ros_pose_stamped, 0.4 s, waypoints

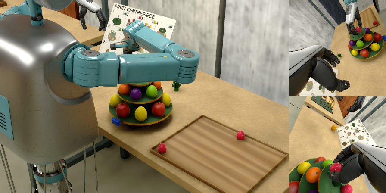R 416 -23 1091, 0 0 -100, 61 79 0, 25, tips 15 27 124, 22 65 125, 4 68 125. L 459 239 1184, 0 0 -100, -53 85 0, 55, tips 15 -12 124, 21 -81 125, 4 -82 125. Base. Camera -697 -1177 1897, 62 60 -51, 69 -73 -2
right_pose: {position: {x: 0.4162, y: -0.0230, z: 1.0907}, orientation: {x: -0.322, y: -0.947, z: 0.000, w: 0.001}}
right_gripper: {position: 0.0247}
right_thumb: {thumb_x: 0.0148, thumb_y: 0.0269, thumb_z: 0.1241}
right_index: {index_x: 0.0217, index_y: 0.0655, index_z: 0.1247}
right_middle: {middle_x: 0.0040, middle_y: 0.0677, middle_z: 0.1249}
left_pose: {position: {x: 0.4587, y: 0.2387, z: 1.1843}, orientation: {x: -0.277, y: 0.961, z: 0.000, w: 0.001}}
left_gripper: {position: 0.0553}
left_thumb: {thumb_x: 0.0153, thumb_y: -0.0115, thumb_z: 0.1242}
left_index: {index_x: 0.0207, index_y: -0.0815, index_z: 0.1251}
left_middle: {middle_x: 0.0036, middle_y: -0.0821, middle_z: 0.1254}
base: {forward: 0.0000, left: 0.0000, turn_left: 0.000}

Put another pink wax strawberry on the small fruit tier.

right_pose: {position: {x: 0.4153, y: -0.0237, z: 1.0838}, orientation: {x: -0.326, y: -0.945, z: -0.001, w: 0.000}}
right_gripper: {position: 0.0108}
right_thumb: {thumb_x: 0.0158, thumb_y: 0.0369, thumb_z: 0.1221}
right_index: {index_x: 0.0206, index_y: 0.0605, index_z: 0.1237}
right_middle: {middle_x: 0.0041, middle_y: 0.0623, middle_z: 0.1233}
left_pose: {position: {x: 0.4580, y: 0.2384, z: 1.1847}, orientation: {x: -0.273, y: 0.962, z: 0.001, w: 0.000}}
left_gripper: {position: 0.0554}
left_thumb: {thumb_x: 0.0146, thumb_y: -0.0118, thumb_z: 0.1241}
left_index: {index_x: 0.0207, index_y: -0.0812, index_z: 0.1250}
left_middle: {middle_x: 0.0037, middle_y: -0.0813, middle_z: 0.1253}
base: {forward: -0.0003, left: 0.0008, turn_left: 0.000}
